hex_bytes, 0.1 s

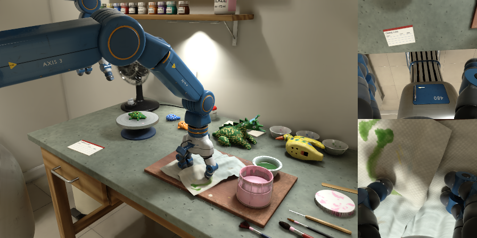R 53 457 736, 0 100 0, -72 0 69, 62, tips 0 -43 116, 15 42 117, -15 43 117. L -280 193 915, 0 100 0, 78 0 -63, 115, tips 0 72 116, 15 -71 117, -15 -71 117. Camera 491, 0 37 93, 100 1 0

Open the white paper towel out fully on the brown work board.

7FC80C8018008008005088007E380180081980680081B7FF800800800800800800000800800800800800800800800800
